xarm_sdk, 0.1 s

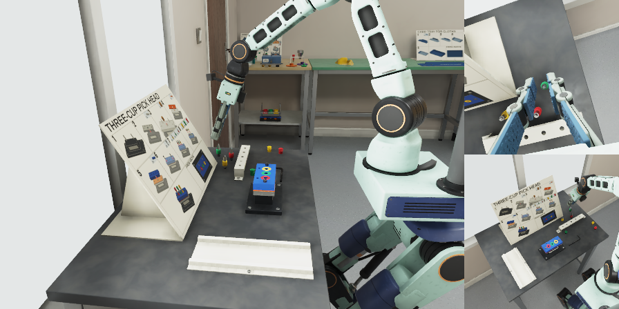R 543 -189 939, 34 -3 -94, -9 -100 -1, 21. Camera 389 923 1314, 9 -92 -38, -100 -8 -2
arm.set_servo_cartesian([542.8, -189.1, 938.8, -179.6, -19.7, -5.4])
arm.set_gripper_position(132)

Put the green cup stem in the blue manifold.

arm.set_servo_cartesian([542.2, -188.4, 938.8, -180.0, -20.0, -5.3])
